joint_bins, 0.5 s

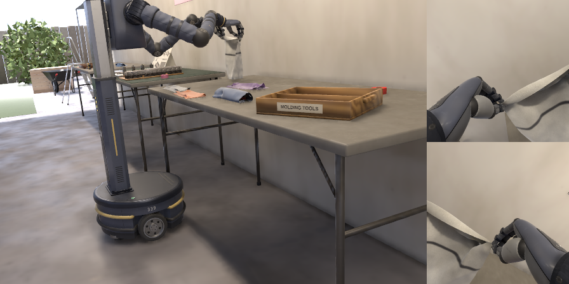R joints 56 30 -53 102 13 -68 57, 681 -110 1076, 49 10 -87, 87 0 49, 0, tips 16 45 122, 21 53 125, 4 55 125, -13 50 122, -27 51 109. L joints 46 21 -36 101 8 -69 41, 685 112 1081, 50 -10 -86, -87 0 -50, 0, tips 15 -39 126, 21 -54 126, 3 -49 127, -13 -47 122, -27 -49 109. Torso joints 736. Base. Camera -506 -2321 1086, 39 89 -25, 90 -42 -8

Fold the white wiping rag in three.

126 126 129 124 125 132 127 1 128 128 128 128 128 128 128 128 128 128 128 128 128 128 128 124 128 128 128 126 131 128 0 128 128 128 128 128 128 128 128 128 128 128 128 128 128 128 128 128 128 128
